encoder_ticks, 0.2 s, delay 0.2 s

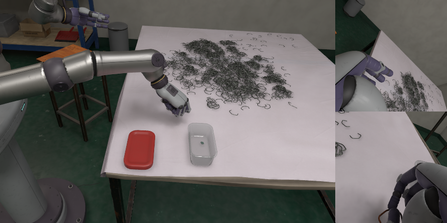R joints -15 80 23 133 -59 -113, 750 -34 35, 6 14 -99, 80 -60 -4, 0, tips 17 43 112, 23 55 114, 5 32 82, -11 29 72. L joints -18 10 133 68 -66 50, 478 317 294, 99 0 -17, 6 -94 34, 106, tips 17 12 136, 28 -115 137, 6 -116 138, -18 -116 134. Camera 592 -748 635, 13 77 -63, 99 -13 5
1881,2955,2306,3556,1376,766,0,17,43,112,23,55,114,5,32,82,-11,29,72,1841,2163,3560,2826,1296,2617,106,17,12,136,28,-115,137,6,-116,138,-18,-116,134

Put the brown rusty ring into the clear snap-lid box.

1872,2873,2435,3391,1432,1001,0,18,46,111,23,52,112,5,33,82,-11,28,73,1841,2164,3560,2826,1296,2617,106,17,12,136,28,-115,137,6,-116,138,-18,-116,134
